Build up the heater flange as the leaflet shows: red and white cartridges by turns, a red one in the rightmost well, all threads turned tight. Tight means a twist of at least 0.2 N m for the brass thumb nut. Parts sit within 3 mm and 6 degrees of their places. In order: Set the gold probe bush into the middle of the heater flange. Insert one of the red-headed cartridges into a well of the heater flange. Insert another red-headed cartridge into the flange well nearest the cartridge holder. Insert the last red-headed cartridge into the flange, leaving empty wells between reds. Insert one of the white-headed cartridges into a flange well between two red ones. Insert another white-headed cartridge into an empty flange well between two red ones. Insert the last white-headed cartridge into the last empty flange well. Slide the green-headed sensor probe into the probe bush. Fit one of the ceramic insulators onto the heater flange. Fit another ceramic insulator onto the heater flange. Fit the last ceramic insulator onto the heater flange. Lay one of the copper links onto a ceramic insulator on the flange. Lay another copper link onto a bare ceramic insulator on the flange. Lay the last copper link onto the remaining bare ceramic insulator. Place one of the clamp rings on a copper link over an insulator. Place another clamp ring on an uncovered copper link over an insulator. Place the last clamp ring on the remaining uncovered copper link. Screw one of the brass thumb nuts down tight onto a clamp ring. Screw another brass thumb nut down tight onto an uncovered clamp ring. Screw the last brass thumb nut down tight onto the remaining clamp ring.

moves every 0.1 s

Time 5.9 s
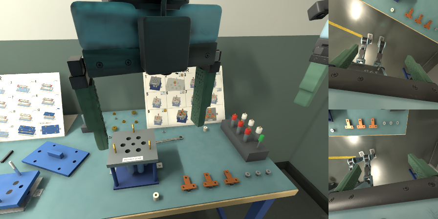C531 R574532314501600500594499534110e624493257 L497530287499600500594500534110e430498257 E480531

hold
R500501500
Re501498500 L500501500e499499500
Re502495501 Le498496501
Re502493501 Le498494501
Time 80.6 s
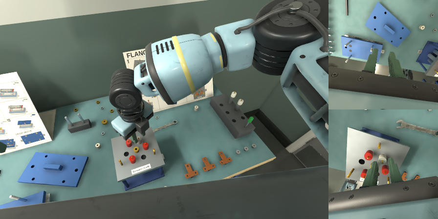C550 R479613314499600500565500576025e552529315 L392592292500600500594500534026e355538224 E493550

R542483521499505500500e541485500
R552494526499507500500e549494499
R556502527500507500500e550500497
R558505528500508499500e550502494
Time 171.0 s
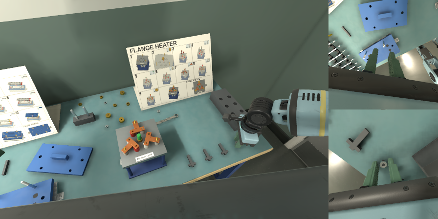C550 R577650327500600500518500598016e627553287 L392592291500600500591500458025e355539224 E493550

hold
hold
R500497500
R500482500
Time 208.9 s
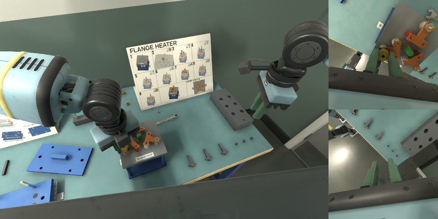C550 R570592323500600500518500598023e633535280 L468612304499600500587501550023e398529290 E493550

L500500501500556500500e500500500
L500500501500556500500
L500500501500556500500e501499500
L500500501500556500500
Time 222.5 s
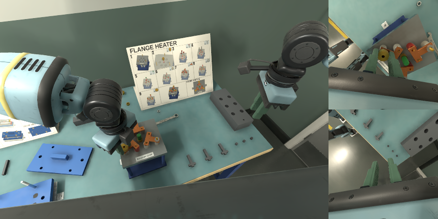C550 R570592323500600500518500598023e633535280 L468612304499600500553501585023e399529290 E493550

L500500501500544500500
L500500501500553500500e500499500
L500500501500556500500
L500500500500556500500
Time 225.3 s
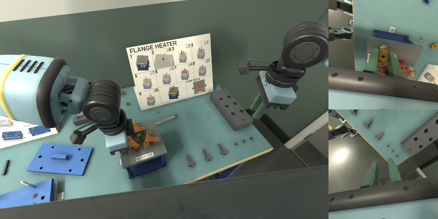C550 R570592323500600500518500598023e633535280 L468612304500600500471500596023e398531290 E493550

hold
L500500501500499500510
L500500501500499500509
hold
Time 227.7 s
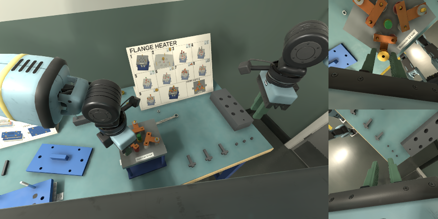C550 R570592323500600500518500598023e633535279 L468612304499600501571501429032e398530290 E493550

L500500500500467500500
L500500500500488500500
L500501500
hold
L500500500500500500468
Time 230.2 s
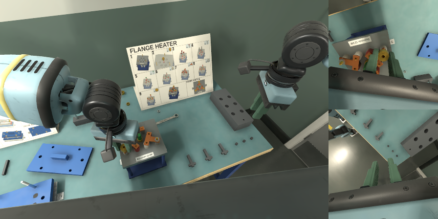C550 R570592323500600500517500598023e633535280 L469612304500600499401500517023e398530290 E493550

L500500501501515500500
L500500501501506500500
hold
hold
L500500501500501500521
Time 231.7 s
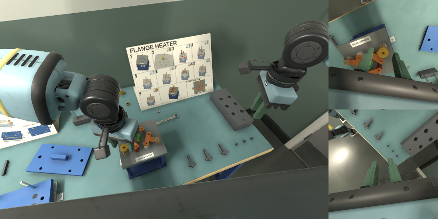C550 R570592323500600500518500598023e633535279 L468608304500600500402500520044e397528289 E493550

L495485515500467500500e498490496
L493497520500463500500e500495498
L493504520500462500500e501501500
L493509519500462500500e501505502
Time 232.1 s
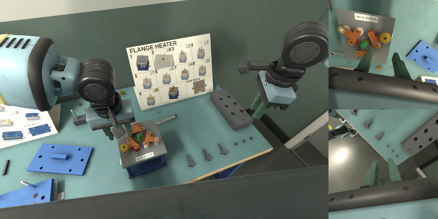C550 R570592323500600500517500598023e632535280 L466605311500600500403500474044e396526288 E493550

L493509518500462500500e502505502
L494509517500462500500e502504502
L494508516500462500500e503503502
L494509515500462500500e503505503
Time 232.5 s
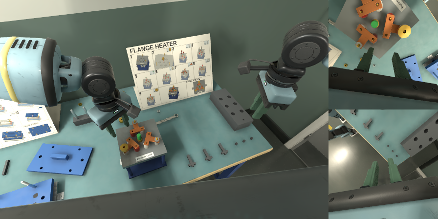C550 R570592323500600500518500598023e632535280 L463609319500600500434500425044e397528289 E493550

L495507516500461500500e503503503
L495508515500462500500
L495507514500462501500
L494507514500461500500
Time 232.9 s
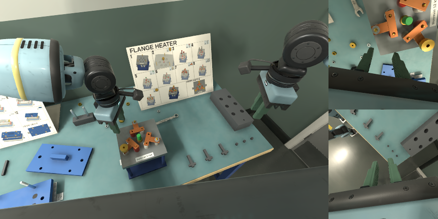C550 R570592323500600500518500598023e633535279 L461612326500600500493500400044e398529290 E493550

L494508514500461500500e504502502
L495508514500462500500e506501503
L496506515500462500500e505502503
L495508514500461500500e505504503
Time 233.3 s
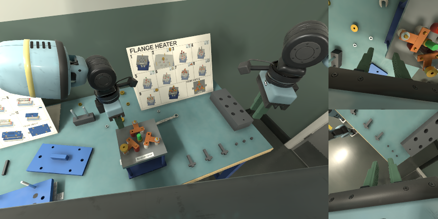C550 R570592323500600500518500598023e633535280 L458616332500600500550500413044e400531291 E493550

L494507514500462500500e505503503
L494507514500462500500
L495509514500461500500
L495507515501462500500
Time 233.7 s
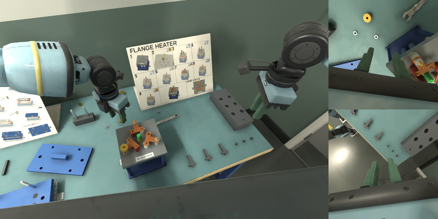C550 R570592323500600500517500598023e633535280 L456619338500600500586500449044e402533293 E493550

L495507515500462500500e507503504
L494507515500462500500e509502504
L495507515500461500500e509504504
L495508516500461500500e508506504
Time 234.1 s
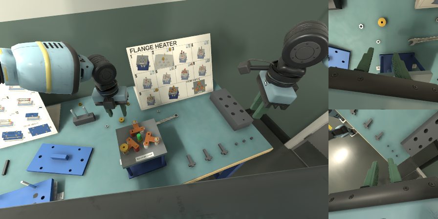C550 R570592323500600500518500598023e632535280 L453622346500600500599500513044e406535294 E493550

L494510516500462500500e509508505
L494509517500463500500e509507504
L493508518501461500500
L494514516500461500500
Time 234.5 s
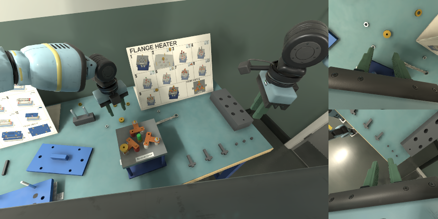C550 R570592323500600500518500598023e633535280 L451626353500600500575500566044e410538296 E493550

L494516516500462500500
L495521512500463500500e514515504
L497525508500465500500e511519503
L499521505501474500500e505520501
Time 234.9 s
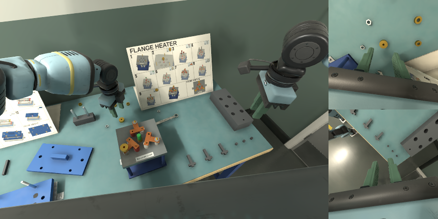C550 R570592323500600500518500598023e632535280 L449635359500600500528500596044e415546298 E493550

L499512501500487500500
hold
hold
hold
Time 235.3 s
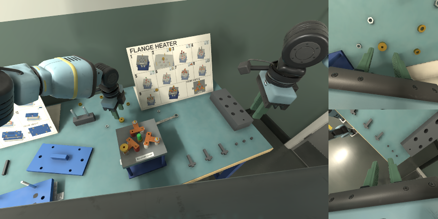C550 R570592323500600500518500598023e633535280 L449638359500600500517500599044e416549298 E493550

hold
L501516499500501501500
L501530498
L501531498
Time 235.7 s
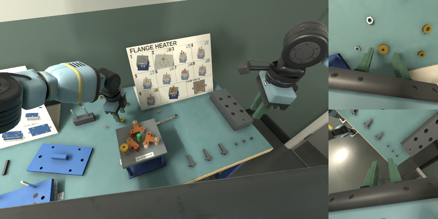C550 R570592323500600500518500598023e633535280 L449645358499600499518501598044e418554298 E493550

L500521500501500500500
L500511499
L500504500
hold
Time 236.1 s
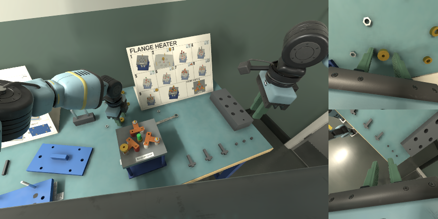C550 R570592323500600500517500598023e633535280 L449650358499600500518500598044e419558298 E493550

hold
L500500500500500500460
L500499500500500500460
L500499500500500500463
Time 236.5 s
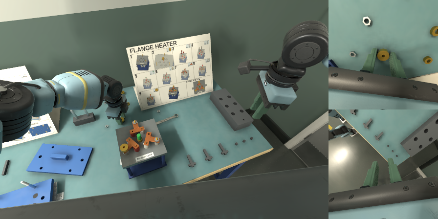C550 R570592323500600500518500598023e633535280 L449650358500600500518500598025e419558298 E493550

hold
L500497500
L500483500
L500466500e489473501
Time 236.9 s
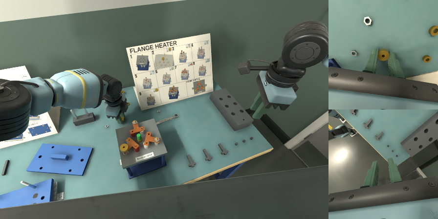C550 R570592323500600500518500598023e633535280 L449648358499600500518500598024e418556298 E493550

L503450498500501500500e486462500
L507443493499503500500e485460497
L515443485499505500500e487459495
L523448477500506500500e491460494
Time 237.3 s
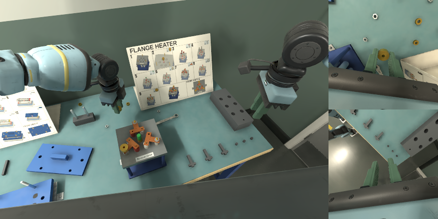C550 R570592323500600500518500598023e633535280 L452624355499600501522499598024e412538297 E493550

L531459468500506500500e496465495
L537468463499506500500e502471496
L541479459499507500500e507478498
L543484458500507500500e512480499
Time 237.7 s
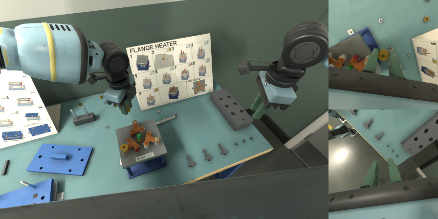C550 R570592323500600500518500598023e633535280 L468609339499600501532499595024e412525295 E493550

L544490455499507500500e517484501
L544492456499506499500e522488503
L542496459500505499500e524490503
L536501463500504500500
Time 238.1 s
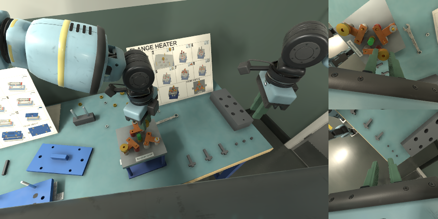C550 R570592323500600500518500598023e632535280 L486606320499600501540499592024e421519296 E493550

L525504475
L513508487499501500500
L505506495
hold
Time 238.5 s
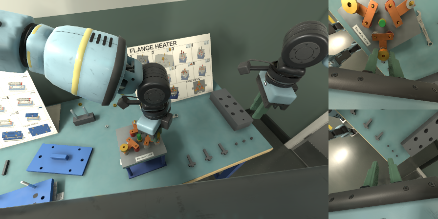C550 R570592323500600500518500598023e632535280 L494609313499600501542500591024e427519297 E493550

hold
hold
L500501500
L500502500
L500503500
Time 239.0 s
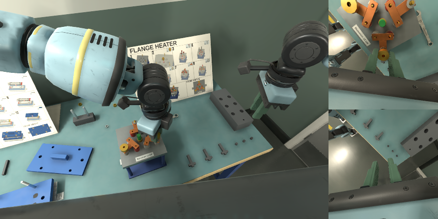C550 R570592323500600500518500598023e633535280 L494609313499600501542500591024e427520297 E493550

L500503500
L500504500
L500504499
L500504499
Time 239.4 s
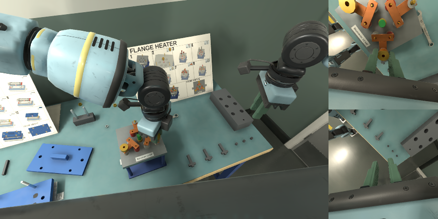C550 R570592323500600500518500598023e633535280 L494610313499600501542500591024e427521298 E493550

L500503500
L500502500
hold
hold
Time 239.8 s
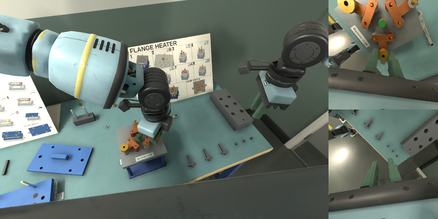C550 R570592323500600500518500598023e633535280 L494611313499600501542500591023e427521298 E493550

L500501500500524500500e499502501
L500501499500547500500
L500501499500555500500
L500501499500556500500e496507501
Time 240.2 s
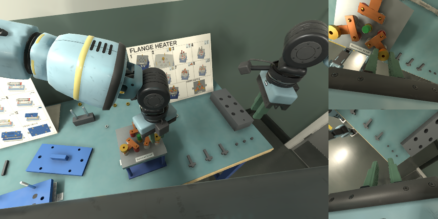C550 R570592323500600500518500598023e633535279 L494611312500600501589500546023e426523298 E493550

L500501499500557500500
L500501499500557500500
L500501499499556500500e497507501
L500501499499556500500
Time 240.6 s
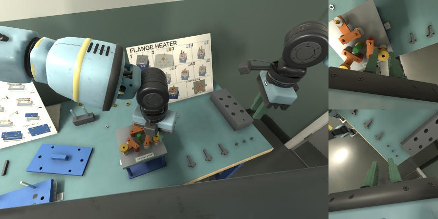C550 R570592323500600500518500598023e633535279 L494611313500600501596500472023e424526298 E493550

L500501499500556500500e497506500
L500501499500556500500
L500501499500557500500e498506501
L500501499500556500500
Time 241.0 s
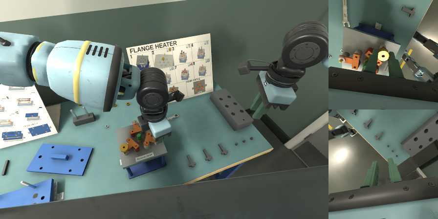C550 R570592323500600500517500598023e633535280 L494611313501600500542500409023e423529299 E493550

L500501499499556500500e499506501
L500501500500557500500
L500501500500556500500
L500501500500556500500e500504501
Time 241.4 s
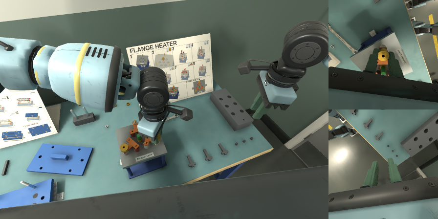C550 R570592323500600500518500598023e633535280 L494611313500600499460500408023e422532299 E493550

L500501500500556500500
L500501500500556500500
L500501500500556500500e501503500
L500501500500556500500
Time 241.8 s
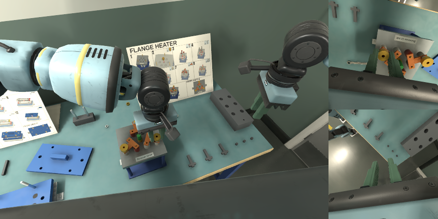C550 R570592323500600500518500598023e633535280 L494611313499600499402499480023e422533299 E493550

L500501500500557500500
L500501500500556500500e501502500
L500501500500557500500
L500501500500557500500
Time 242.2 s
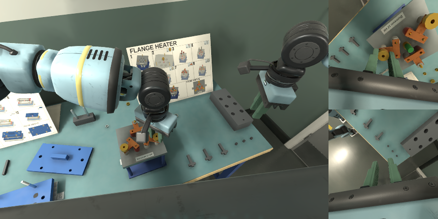C550 R570592323500600500518500598023e632535280 L494612313499600500415499552023e422535299 E493550

L500501500500556500500e500502501
L500501500500552500500
L500501500500532500500
L500501500500512500500
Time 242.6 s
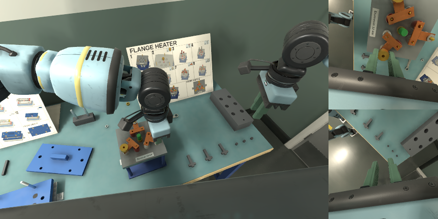C550 R570592323500600500518500598023e633535280 L494611313499600501469499595023e422535299 E493550

hold
hold
L500501500500499500510
L500501500500499500509
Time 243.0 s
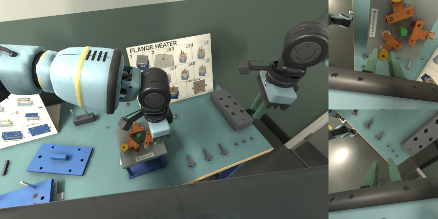C550 R570592323500600500518500598023e633535280 L494612313499600500470499595032e422535299 E493550

hold
hold
L500500500500496500500
L500500500500477500500e501497500
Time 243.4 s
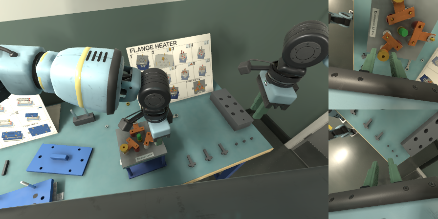C550 R570592323500600500518500598023e633535280 L494612313499600500463499593032e422536299 E493550

L500500500500455500500
L500500500500446500500
L500500500500445500500e501497500
L500500500500444500500
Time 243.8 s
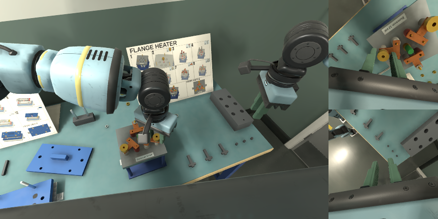C550 R570592323500600500518500598023e633535279 L494612313499600500408499538032e422535299 E493550

L500500500500444500500e501496499
L500500500500444500500
L500499500500444500500e501495500
L500501500500444500500
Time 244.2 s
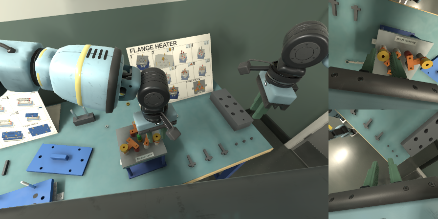C550 R570592323500600500517500598023e633535279 L494612313500600499410499456032e422533299 E493550

L500500500500445501500
L500499500500444500500e501495499
L500500499500444500500
L500500499500444500500e501494499
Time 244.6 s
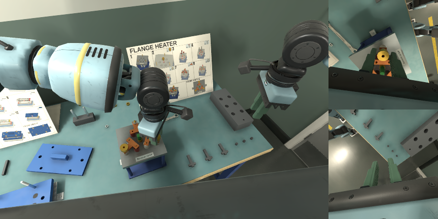C550 R570592323500600500518500598023e633535280 L494612313500600499474500403032e422531299 E493550

L500501500500445500500
L500500501500445500500e501495499
L500500500500444500500
L500499500500444500500e502494499
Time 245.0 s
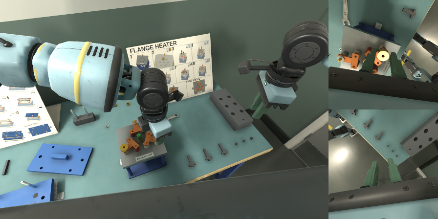C550 R570592323500600500517500598023e632535280 L494612313500600500555500416032e423530299 E493550

L500501500500444500500
L500500500500445500500e503493500
L500500500500444500500
L500500500500444500500e503493499
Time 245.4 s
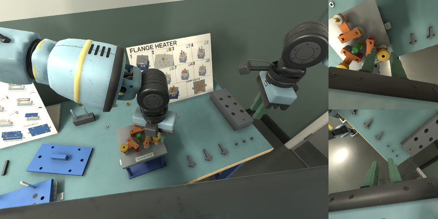C550 R570592323500600500518500598023e633535279 L494612313500600501599500486032e424527298 E493550

L500499500500445500500
L501500500500444500500e505492499
L500501500500445500500
L500500501500445500500
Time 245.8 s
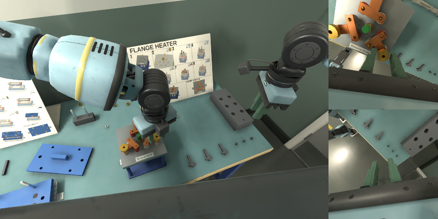C550 R570592323500600500517500598023e633535280 L494612313499600501583500556032e426524298 E493550

L500499500500448500500e505493499
L500500500500467500500
hold
L500500500
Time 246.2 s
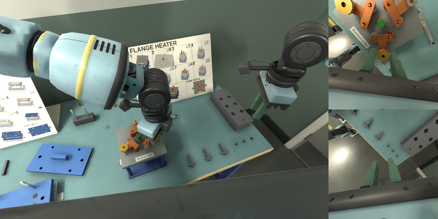C550 R570592323500600500518500598023e633535280 L494612313499600501546500589032e427522298 E493550

hold
L500500500500500500468
hold
hold
